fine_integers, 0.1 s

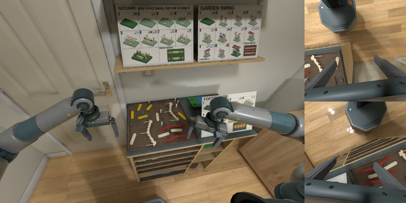R 391 -338 162, 0 0 -100, 53 85 0, 128. L 487 188 203, 0 0 -100, 0 100 0, 128. Base. Head -10 42. Camera 137 -16 735, 73 -13 -67, -17 -98 0
39090,-33799,16229,-8665,-30138,-34,12800,48720,18759,20279,0,-31398,-33,12800,0,0,0,-1749,7343

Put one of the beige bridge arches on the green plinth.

43316,-29001,15577,-11926,-29087,-58,12800,48714,18765,20273,1,-31406,-4,12800,1,-1,6,-1754,7342
